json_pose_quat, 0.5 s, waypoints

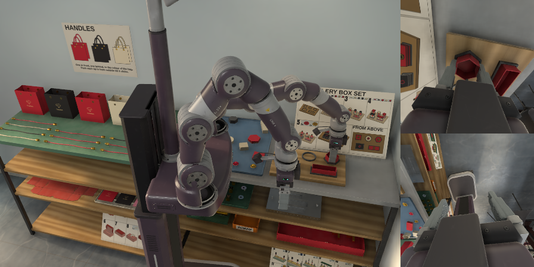R 329 -118 251, 0 0 -100, 0 -100 0, 94. L 577 367 45, -1 0 -100, -15 -99 0, 48. Base. Camera 245 -1033 1122, -15 81 -57, 99 15 -6
{"right": {"position": [0.329, -0.118, 0.251], "rotation": [0.001, 1.000, 0.000, -0.001], "gripper": 0.094}, "left": {"position": [0.577, 0.367, 0.045], "rotation": [0.002, -0.997, 0.076, 0.005], "gripper": 0.048}, "base": [0.000, 0.000, 0.000]}

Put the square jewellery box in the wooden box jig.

{"right": {"position": [0.330, -0.118, 0.251], "rotation": [0.000, 1.000, 0.000, 0.000]}, "left": {"position": [0.577, 0.367, 0.043], "rotation": [0.001, -0.997, 0.079, 0.001], "gripper": 0.059}}
